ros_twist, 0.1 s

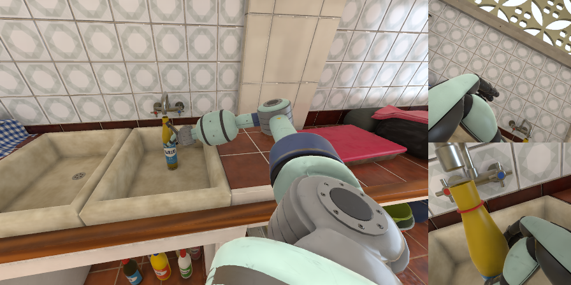R 664 -489 866, 70 24 -67, 33 -94 0, 56, tips 16 11 125, 21 83 126, 4 82 125, -13 75 121. L 550 79 1181, -9 -96 -25, -89 19 -42, 96, tips 15 12 123, 21 -106 124, 4 -106 125, -13 -107 122. Camera 100 -73 1273, 49 -70 -52, -81 -58 1

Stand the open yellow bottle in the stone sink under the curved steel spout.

right_twist: {linear: {x: 0.000, y: 0.000, z: 0.000}, angular: {x: 0.00, y: 0.00, z: 0.00}}
right_gripper: {position: 0.063}
right_thumb: {thumb_x: 0.002, thumb_y: -0.043, thumb_z: 0.000}
right_index: {index_x: 0.003, index_y: 0.048, index_z: 0.000}
right_middle: {middle_x: -0.004, middle_y: 0.046, middle_z: 0.000}
right_ring: {ring_x: 0.000, ring_y: 0.046, ring_z: 0.000}
left_twist: {linear: {x: 0.000, y: 0.000, z: 0.000}, angular: {x: 0.00, y: 0.00, z: 0.00}}
left_gripper: {position: 0.096}
left_thumb: {thumb_x: 0.000, thumb_y: 0.000, thumb_z: 0.000}
left_index: {index_x: 0.000, index_y: 0.000, index_z: 0.000}
left_middle: {middle_x: 0.000, middle_y: 0.000, middle_z: 0.000}
left_ring: {ring_x: 0.000, ring_y: 0.000, ring_z: 0.000}
